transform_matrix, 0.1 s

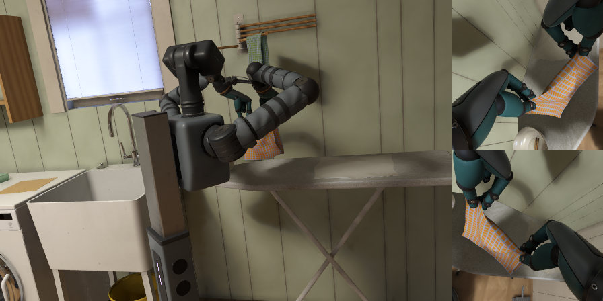R 392 62 1118, 1 0 -100, 88 47 1, 1, tips 15 34 126, 24 50 126, 6 50 126, -10 43 56, -22 42 51. L 363 202 1117, 0 0 -100, -100 9 0, 0, tips 16 -39 126, 25 -53 127, 7 -52 126, -10 -43 56, -22 -42 51. Camera -455 -1115 1357, 47 86 -22, 86 -50 -12
right matrix: -0.468 0.883 0.011 0.392 0.884 0.468 0.002 0.062 -0.003 0.011 -1.000 1.118; gripper: 0.001; thumb: 0.015 0.034 0.126; index: 0.024 0.050 0.126; middle: 0.006 0.050 0.126; ring: -0.010 0.043 0.056; little: -0.022 0.042 0.051
left matrix: -0.087 -0.996 0.000 0.363 -0.996 0.087 -0.002 0.202 0.002 -0.001 -1.000 1.117; gripper: 0.000; thumb: 0.016 -0.039 0.126; index: 0.025 -0.053 0.127; middle: 0.007 -0.052 0.126; ring: -0.010 -0.043 0.056; little: -0.022 -0.042 0.051

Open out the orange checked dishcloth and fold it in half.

right matrix: -0.468 0.883 0.007 0.393 0.883 0.468 -0.003 0.060 -0.006 0.005 -1.000 1.117; gripper: 0.000; thumb: 0.016 0.054 0.120; index: 0.022 0.044 0.123; middle: 0.005 0.043 0.121; little: -0.021 0.041 0.051
left matrix: -0.083 -0.997 -0.001 0.364 -0.997 0.083 0.000 0.203 0.000 0.001 -1.000 1.116; thumb: 0.016 -0.057 0.120; index: 0.022 -0.041 0.122; middle: 0.006 -0.044 0.122; ring: -0.011 -0.042 0.056; little: -0.021 -0.041 0.051
